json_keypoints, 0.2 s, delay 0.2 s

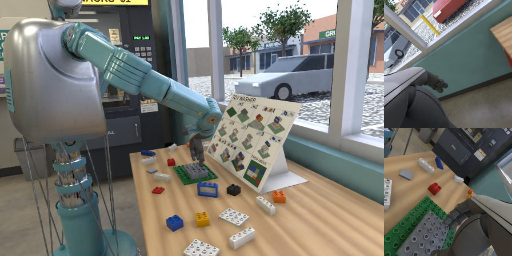R 319 -465 57, 0 0 -100, 43 90 0, 50, tips 15 14 124, 21 80 126, 4 80 125. L 396 103 243, 0 0 -100, -100 0 0, 96, tips 15 12 123, 21 -106 124, 4 -106 125. Base. Camera -250 -1079 385, 65 72 -24, 73 -68 -7
{"right": {"points": [318.6, -464.6, 177.4, 303.5, -496.4, 57.4, 333.8, -432.8, 57.4], "thumb": [14.9, 14.3, 124.2], "index": [21.2, 79.7, 125.5], "middle": [3.9, 79.7, 125.2]}, "left": {"points": [396.5, 103.5, 362.7, 338.5, 103.5, 242.7, 454.5, 103.5, 242.7], "thumb": [15.2, 12.0, 123.1], "index": [21.2, -105.7, 124.2], "middle": [4.1, -106.2, 125.3]}, "base": [0.0, 0.0, 0.000]}

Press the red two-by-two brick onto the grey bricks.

{"right": {"points": [281.5, -439.2, 185.3, 260.9, -462.1, 65.4, 301.7, -416.8, 65.3], "thumb": [14.8, 18.0, 124.2], "index": [21.2, 76.5, 125.5], "middle": [3.9, 77.2, 125.2]}, "left": {"points": [396.4, 103.5, 362.6, 338.4, 103.5, 242.6, 454.4, 103.5, 242.6]}, "base": [0.0, -0.1, 0.000]}
